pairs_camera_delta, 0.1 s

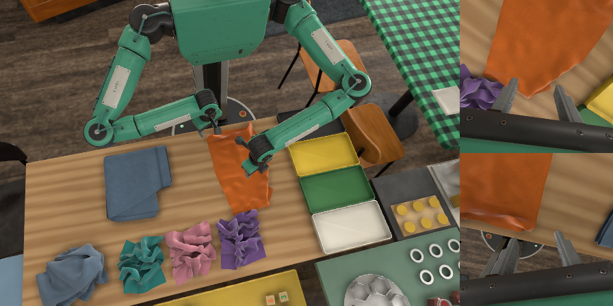R -90 -95 1292, -4 41 91, -79 55 -28, 56. L 96 68 1218, -3 41 91, 79 -55 27, 56. Base. Camera 1293, 3 -41 -91

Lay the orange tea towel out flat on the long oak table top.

R: position x=+7 y=+4 z=+17 rotation rx=-0.2 ry=+3.5 rz=+7.8 | L: position x=-20 y=+44 z=+2 rotation rx=-0.8 ry=+3.1 rz=+7.9 | base forward=+0 left=+0 turn_left=+0.0
